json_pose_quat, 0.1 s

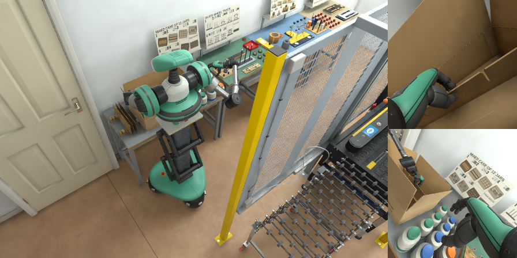R 209 -491 343, 31 15 -94, 85 39 35, 65, tips 15 7 124, 24 87 125, 6 87 125, -10 40 66, -21 39 60. L 451 -104 109, 14 0 -99, -99 3 -14, 0, tips 15 -40 124, 23 -53 126, 6 -54 125, -10 -43 56, -22 -41 51. Base. Camera -1105 673 1765, 51 -38 -78, -59 -81 1
{"right": {"position": [0.209, -0.491, 0.343], "rotation": [0.093, 0.531, 0.829, 0.150], "gripper": 0.065, "thumb": [0.015, 0.007, 0.124], "index": [0.024, 0.087, 0.125], "middle": [0.006, 0.087, 0.125], "ring": [-0.010, 0.040, 0.066], "little": [-0.021, 0.039, 0.060]}, "left": {"position": [0.451, -0.104, 0.109], "rotation": [0.050, -0.695, 0.716, -0.046], "gripper": 0.000, "thumb": [0.015, -0.040, 0.124], "index": [0.023, -0.053, 0.126], "middle": [0.006, -0.054, 0.125], "ring": [-0.010, -0.043, 0.056], "little": [-0.022, -0.041, 0.051]}, "base": [0.000, 0.000, 0.000]}

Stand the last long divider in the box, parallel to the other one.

{"right": {"position": [0.209, -0.490, 0.343], "index": [0.024, 0.086, 0.125], "middle": [0.006, 0.088, 0.125]}, "left": {"position": [0.452, -0.105, 0.106], "rotation": [0.056, -0.707, 0.703, -0.045], "thumb": [0.016, -0.052, 0.119], "index": [0.022, -0.045, 0.123], "middle": [0.005, -0.047, 0.122], "ring": [-0.010, -0.044, 0.056], "little": [-0.021, -0.041, 0.051]}}
